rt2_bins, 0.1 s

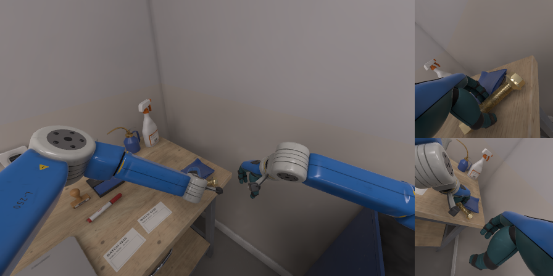R 500 -160 193, -1 1 -100, 97 26 0, 50, tips 15 15 124, 21 79 125, 4 79 125. L 623 20 74, 25 0 -97, -96 -13 -25, 37, tips 15 -21 124, 24 -73 126, 6 -73 125. Base. Head -3 33. Camera 143 -6 630, 84 -4 -55, -5 -100 0

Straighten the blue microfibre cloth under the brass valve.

0 128 128 128 128 128 128 123 128 128 128 128 128 128 128 128 128 128 128 128 128 128 128 174 128 124 128 127 132 129 128 132 128 128 128 128 128 128
